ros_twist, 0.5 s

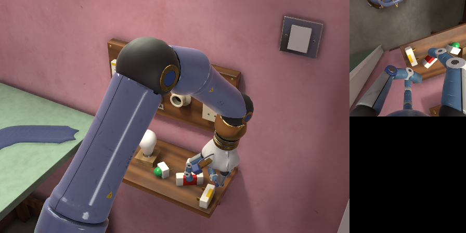R 519 -87 889, 0 17 -99, 76 64 11, 74, tips 0 22 114, 49 28 147, -49 29 147. Camera -210 -335 1672, 72 35 -60, 43 -90 0

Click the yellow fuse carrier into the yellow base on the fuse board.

twist: {linear: {x: 0.021, y: -0.017, z: -0.007}, angular: {x: 0.21, y: -0.26, z: 1.04}}
gripper: {position: 0.074}
thumb: {thumb_x: 0.000, thumb_y: 0.000, thumb_z: -0.002}
index: {index_x: 0.000, index_y: 0.000, index_z: 0.000}
middle: {middle_x: 0.000, middle_y: 0.000, middle_z: 0.000}
